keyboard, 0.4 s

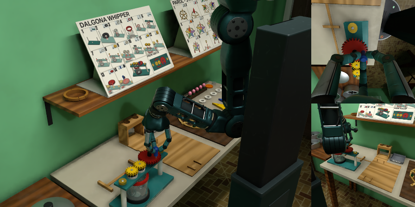R 2 703 1015, 0 100 -2, 39 -2 -92, 15, tips 0 -15 151, 14 8 152, -15 9 151. Base. Camera 1698, 0 45 89, 100 0 0

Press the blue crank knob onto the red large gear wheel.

> f3 x15 middle -1 0 2
